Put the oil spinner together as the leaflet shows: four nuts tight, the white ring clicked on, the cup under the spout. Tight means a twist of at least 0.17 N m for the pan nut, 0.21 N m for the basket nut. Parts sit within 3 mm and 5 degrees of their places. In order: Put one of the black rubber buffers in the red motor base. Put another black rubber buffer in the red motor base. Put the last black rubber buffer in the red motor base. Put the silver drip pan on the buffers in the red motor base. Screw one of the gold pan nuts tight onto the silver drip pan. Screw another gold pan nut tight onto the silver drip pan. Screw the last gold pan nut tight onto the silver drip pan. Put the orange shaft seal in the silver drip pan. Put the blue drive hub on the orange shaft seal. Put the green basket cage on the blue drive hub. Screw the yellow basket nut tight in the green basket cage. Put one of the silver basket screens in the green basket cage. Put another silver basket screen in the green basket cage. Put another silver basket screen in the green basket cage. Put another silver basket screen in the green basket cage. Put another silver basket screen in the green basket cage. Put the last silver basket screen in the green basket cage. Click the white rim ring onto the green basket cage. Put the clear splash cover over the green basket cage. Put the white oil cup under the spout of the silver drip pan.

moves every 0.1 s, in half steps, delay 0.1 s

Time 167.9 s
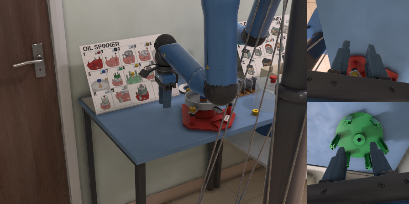C524 R580666724500600499423500564045e602605647 L510656587500600500468500595032e548611518

hold
hold
hold
hold
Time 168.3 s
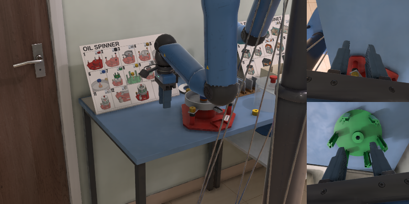C524 R580666725500600500424500565045e602605648 L510656587500600500468500595032e548611518

R500514500
R500530498
R500540498
R500546500
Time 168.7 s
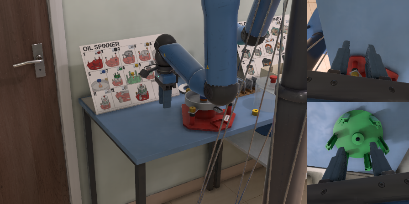C524 R580669725500600500424500565045e602605648 L510656587500600500468500595032e548611518

R500550500
R500548500
R498542500
R498532500
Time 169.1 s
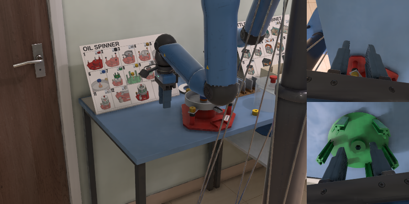C524 R580680724500600500424500565045e601604649 L510656587500600500468500595032e548611518

R500518500
hold
hold
R500498500500500500460
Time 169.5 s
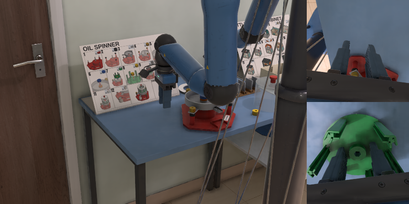C524 R580685725500600500424500565045e601603651 L510656587500600500468500595032e548611518

R500500500500500500460
R500500500500500500460
hold
hold
R500500498500500500467
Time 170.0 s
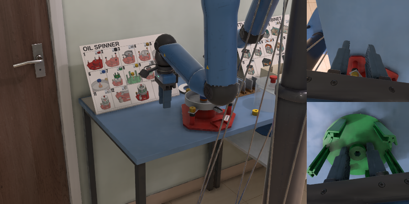C524 R580685725500600500424500565031e601603651 L510656587500600500468500595032e548611518

hold
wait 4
R502494500 L500494500
R502482500e500484500 L500482500e500484500
R500466500e498464502 L500466500e500466500
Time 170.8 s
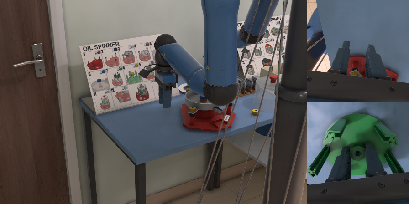C524 R580684724500600500424500565030e601603650 L510655587500600500468500595032e548611518

R500454500e498456500 L502456500e500456500
R500452500e500458498 L502454498e500458500
R500458500e500460500 L500460498e500460500
R500474500e498466502 L500476500e500468500
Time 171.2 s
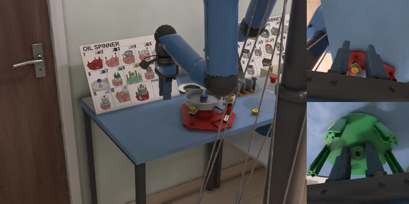C524 R580675725500600500424500565030e601595650 L510646587500600500468500595032e548603518

hold
L500498500
hold
hold
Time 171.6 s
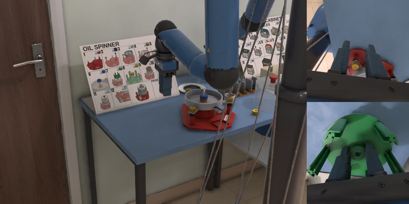C524 R580672725500600500424500565030e601591651 L510643587500600500468500595032e548599518

hold
R494484491500502500500
R488466482500506500500
R480444471500508500500
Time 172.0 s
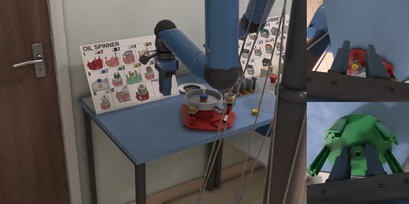C524 R579670723500600500424500566030e601591650 L510643587500600500468500595032e548599518

R477428464500508500500
R479438467500508498500
R486460478
R492482489498502500500
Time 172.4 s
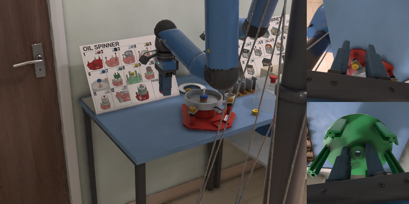C524 R575657717501600501429500570030e601594642 L510643587500600500468500595032e548599518

R498494498
hold
hold
hold
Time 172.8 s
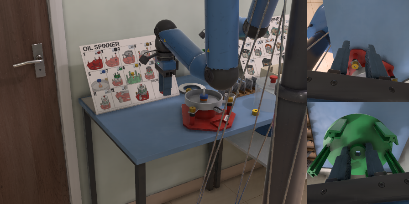C524 R574656716500600500429500570030e601595641 L510643587500600500468500595032e548599518

B493497500
B481491500
B469486500
B462483500
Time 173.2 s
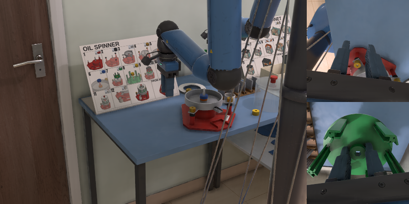C524 R578656715501600500429501570030e605595640 L514644586501600500468500595032e552599517

B461482500
B465484500
B474488500
B487494500
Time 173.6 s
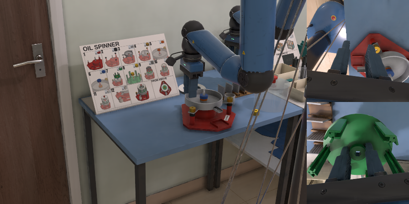C524 R599655709499600500429499570030e622595635 L534643580499600500468500595032e569599512

hold
hold
hold
R504498499
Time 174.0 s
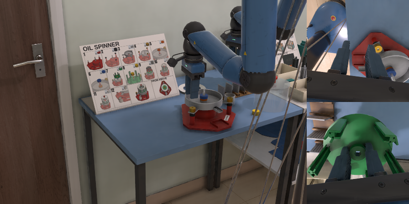C524 R598656709501600500429501570030e626595634 L533644580500600500468500595032e573599511

hold
hold
hold
hold
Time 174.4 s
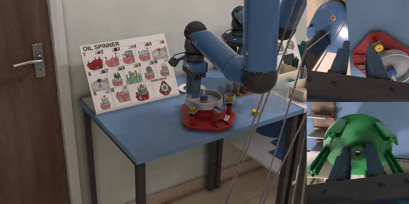C524 R600656709500600500429500570030e626595634 L535643580499600500468500595032e573599511

hold
R491496487500496500500
R486492470500490500500
R472488442500480500500
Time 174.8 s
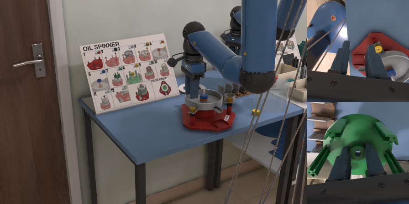C524 R597655707500600500427500569030e626595633 L534643580500600500468500595032e573599511

R459484418498472502500
R448482402498468502500
R440482392496464501500
R437484390496462501500
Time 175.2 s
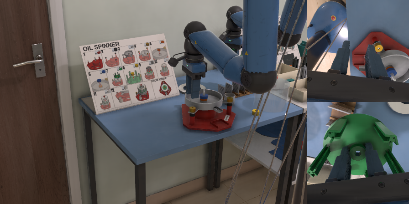C524 R588652689500600500414500552030e627598622 L534643580500600500468500595032e573599511

R437486390496460501500
R439486388498460500500
R439488388498462502500
R439492388498462502500
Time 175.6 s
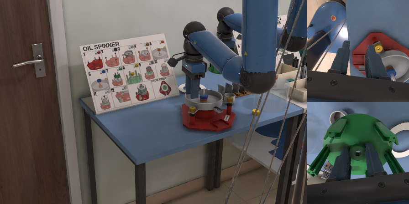C524 R574649665500600499403501524030e631599611 L534643580500600500468500595032e573599511

R437494388498462500500
R435496390498462500500
R435500390500462500500
R441504400500466502500
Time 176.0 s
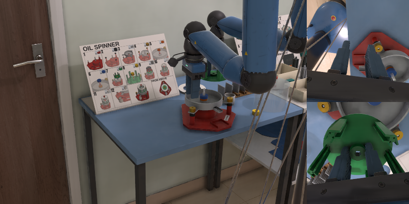C524 R561648640501600499400500495030e632600608 L534643580500600500468500595032e573599511

R448506412500470502500
R461504438500478502500
R476504462500488500500
R488502482498494500500
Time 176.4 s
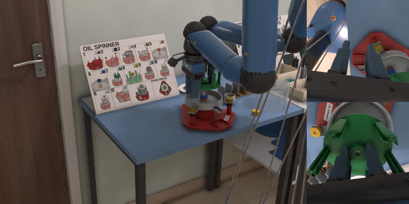C524 R551649624500600500403500476030e629599607 L534643580500600500468500595032e573599511

hold
hold
hold
R502512500
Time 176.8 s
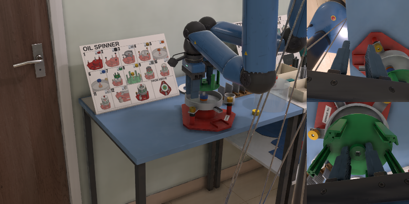C524 R550649623500600499403500474030e628599607 L534643580500600500468500595032e573599511

R502524500
R502530502
R502530502
R502528502502500500500
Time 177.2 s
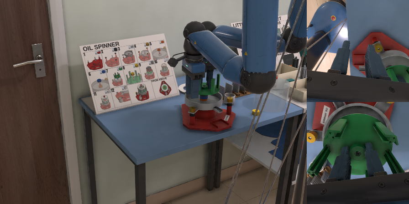C524 R550654623500600499403500474030e629599607 L534643580500600500468500595032e573599511

R500522500
R500518500
R500516500
hold
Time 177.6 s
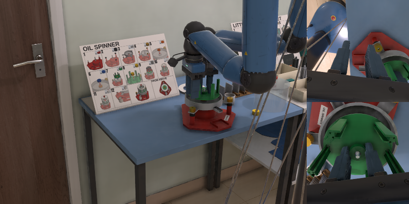C524 R551659623500600500403500474030e629599607 L534643580500600500468500595032e573599511

hold
R500500500
hold
R500500500500500500514 L500500500500498500500
R500500500500500500508 L495498497500490500500
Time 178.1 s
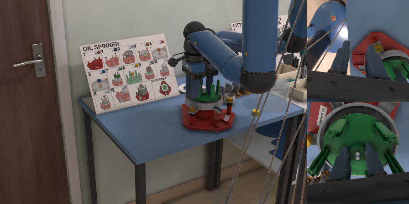C524 R551660623500600500403500474030e629599607 L534643580500600500468500595032e573599511

R500498500 L488496492500478500500
R500486500 L479494486500458500500
R500470500 L472496481500440500500
R501444494500492500500 L467500478500432500500
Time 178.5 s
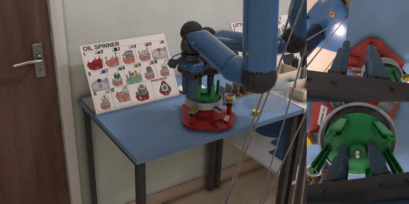C524 R550658623500600500403500474038e629599607 L531642578500600500446500584032e573599512

R504424489500480500504 L467502478500434500500
R520424488500464500500 L475502485500450500500
R540438488498448498500 L486502491500470502500
R567470491498432498500 L495502497498486502500
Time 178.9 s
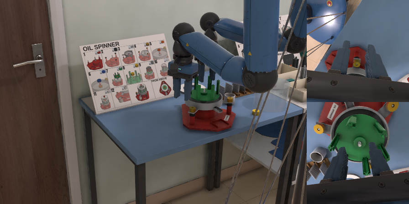C524 R553643621500600500411500455042e630600607 L524643574500600500416500554032e575599513

R589500497500422498500
R601534504500420498500 L500498500500500500500
R602558508500424500500
R598572511500428500500
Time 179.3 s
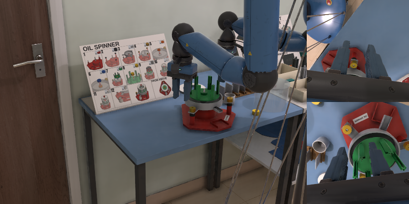C524 R573645621501600499450500414042e646599603 L524643574500600500414500551032e575599513

R593580514502432500500
R589584517502434500500
R587584517500436500500
R579578517500442500500
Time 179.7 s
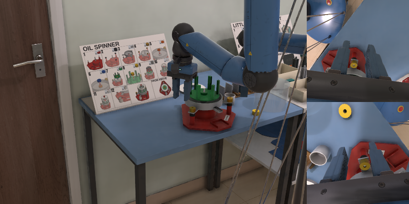C524 R593663624501600500499500400042e664594595 L524643573500600500414500551032e575599513

R568568515502450502500
R549548511502466502500
R528528507500480500500
R513514504500490500500 L500500500
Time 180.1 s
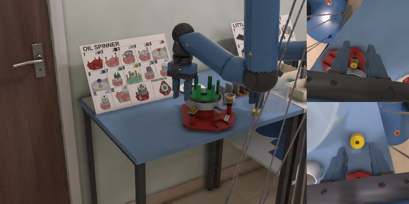C524 R606676626500600500531500405042e668591584 L524643573500600500414500551032e575599513

hold
hold
hold
hold
hold
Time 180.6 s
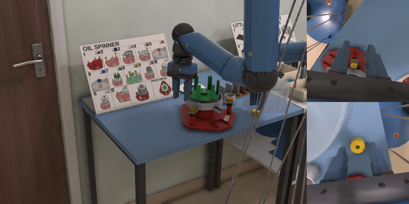C524 R607677627500600500533500406042e667591582 L524643573500600500414500551032e575599513

L502500500
hold
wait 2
R500514500
R500530500
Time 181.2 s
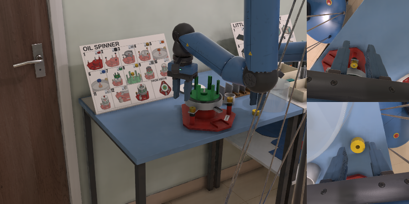C524 R607678627500600500533500406042e667591582 L524643573500600500414500551032e575599513

R500536500
R500534500
R500520500
hold
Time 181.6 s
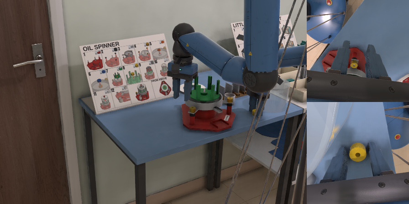C524 R607685627500600500533500406042e665592584 L524643573500600500414500551032e575599513

hold
R502500500500500500460
R502500500500500498460
R500500500500500498460
R498500500500500500465
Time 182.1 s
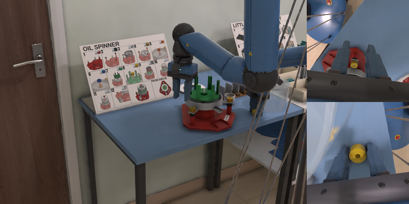C524 R607685627500600500533500406030e665592584 L524643573500600500414500551032e575599513

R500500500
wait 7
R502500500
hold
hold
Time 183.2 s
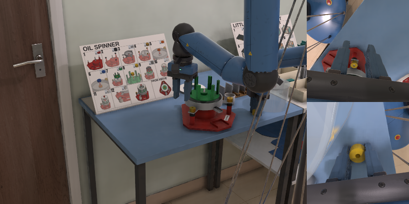C524 R607685627500600500533500406029e665592584 L524643573500600500414500551032e575599513

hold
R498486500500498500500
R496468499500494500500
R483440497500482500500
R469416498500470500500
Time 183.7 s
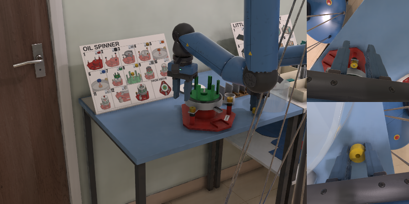C524 R606680627500600500537500407029e667591584 L524643573500600500414500551032e575599513

R452402495500454500500
R440396494500438500500
R427398494500428498500
R422406495500422498500
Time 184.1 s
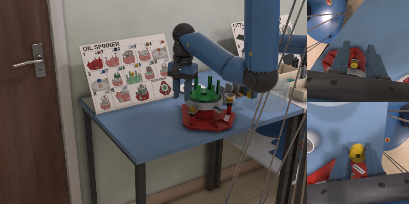C524 R597661626500600501564501423029e668592589 L524643573500600500414500551032e575599513

R419420494500418498500
R421436493498416500500
R424452495498416500500
R425464494500416500500
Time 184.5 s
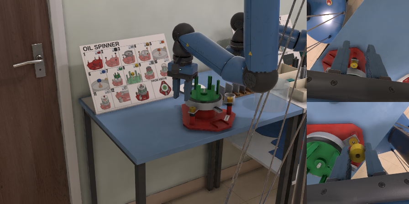C524 R580644625500600501597500475029e655598599 L524643574500600500414500551032e575599513

R427478494500416500500
R430494496500416500500
R434510497500418500500
R440522496500418500500
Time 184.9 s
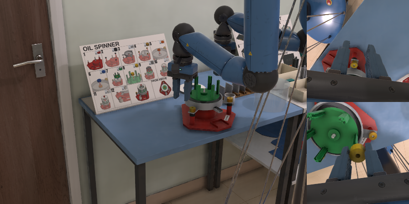C524 R564639623500600501593499538029e639600605 L524643573500600500414500551032e575599513

R451530498498424500500
R459536498498434500500
R471530500500452502500
R485520499500470502500
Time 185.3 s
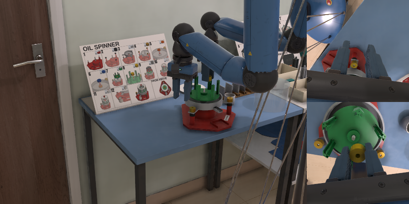C524 R553645623501600500558499582029e629600607 L524643573500600500414500551032e575599513

R494510499
R498502500
R500498500500500500500
hold
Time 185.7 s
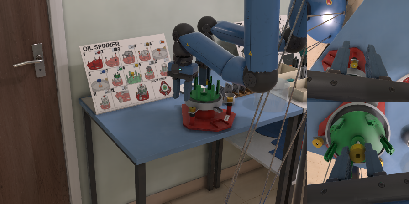C524 R550648623500600500546500589029e628599607 L524643573500600500414500551032e575599513

R500502500
R500512502500500502500
R502522502
R502526500500500502500
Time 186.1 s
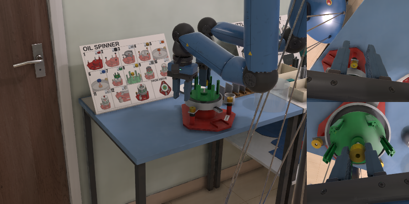C524 R550650623500600501546500589029e629599607 L524643573500600500414500551032e575599513

R502524500
R500520500
R500516500
R500508500
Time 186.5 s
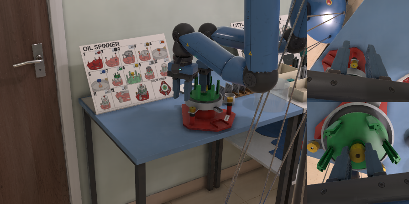C524 R551655623499600501546500589029e630600607 L524643573500600500414500551032e575599513

hold
hold
R500500500500548500500
R500500500500598500500
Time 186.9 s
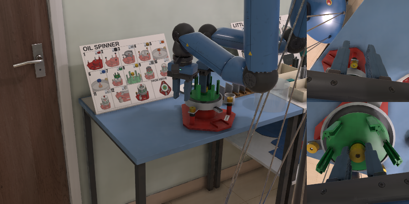C524 R551656623499600501558500581029e629600607 L524643573500600500414500551032e575599513

R500500500502616500500
R500500500502616500500
R500500500500616500500
R502500500500616500500
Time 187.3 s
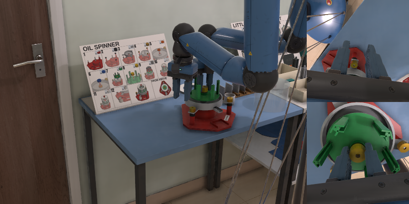C524 R551656623500600501598500518029e629600607 L524643574500600500414500551032e575599513

R502500500502616500500
R502500500500616500500
R502500500500616500500
R502500500500616500500
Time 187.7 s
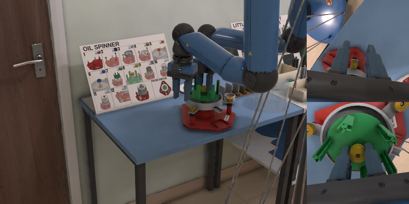C524 R551656623501600501576500435029e629599607 L524643573500600500414500551032e575599513

R500500500500616500500
R500500500500616500500
R500500500500618500500
R500500500500618500500
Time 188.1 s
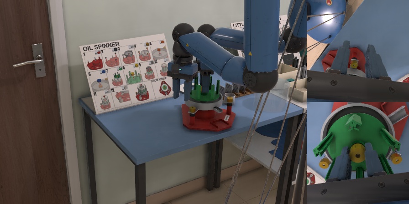C524 R551656623501600500498500400029e628599607 L524643573500600500414500551032e575599513

R500500500500616500500
R500500500500616500500
R500500500500616500500
R500500500500616500500
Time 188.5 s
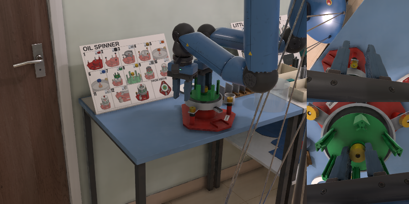C524 R551656623501600499421500438029e628599607 L524643573500600500414500551032e575599513

R500500500500616500500
R500500500500616500500
R500500500500618500500
R500500500500618500500
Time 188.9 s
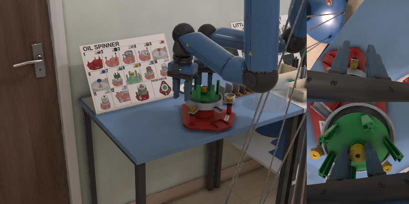C524 R551656623500600499402500522029e629599607 L524643573500600500414500551032e575599513

R500500500500616500500
R500500500500616500500
R500500500500616500500
R500500500500610500514
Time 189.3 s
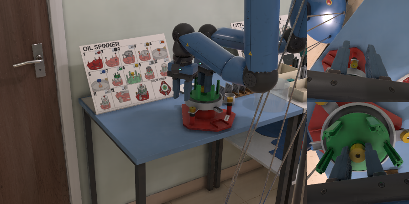C524 R551656623499600499455500589029e629600607 L524643573500600500414500551032e575599513

R500500500500568500506
R500500500500524500500
hold
hold
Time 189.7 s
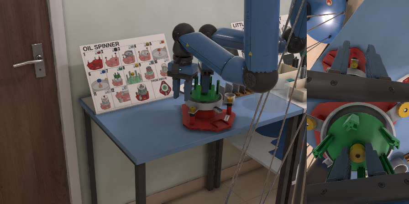C524 R551656623499600500496500600037e630600607 L524643573500600500414500551032e575599513

hold
hold
hold
R500500500500454500500
R500500500500406500500
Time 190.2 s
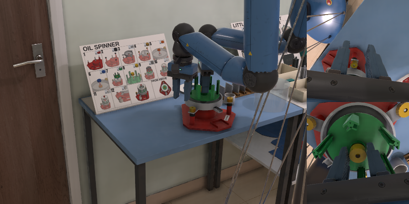C524 R551656623499600500495500600035e630600607 L524643573500600500414500551032e575599513

R502500500500390500500
R502500500500390500500
R500500500500390500500
R500500500500390500500
